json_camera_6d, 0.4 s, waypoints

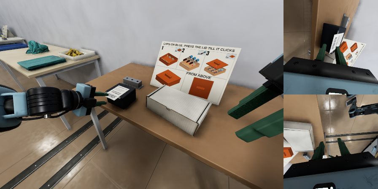R 182 50 192, -34 68 64, -37 53 -76, 44. L -170 19 477, 46 0 89, 27 -95 -14, 30. Base. Head 10 35. Camera 1175, 0 -82 -57
{"right": {"position": [0.182, 0.050, 0.192], "rotation": [0.862, 0.501, -0.072, -0.371, 0.529, -0.763], "gripper": 0.044}, "left": {"position": [-0.170, 0.019, 0.477], "rotation": [-0.845, -0.303, 0.441, 0.267, -0.953, -0.144], "gripper": 0.030}, "base": [0.000, 0.000, 0.000], "head": [0.175, 0.609]}

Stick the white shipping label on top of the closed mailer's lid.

{"right": {"position": [0.182, 0.050, 0.193], "rotation": [0.863, 0.501, -0.064, -0.366, 0.533, -0.763], "gripper": 0.044}, "left": {"position": [-0.155, 0.004, 0.497], "rotation": [-0.852, -0.297, 0.432, 0.261, -0.955, -0.141], "gripper": 0.030}, "base": [0.000, 0.000, 0.000], "head": [0.174, 0.610]}
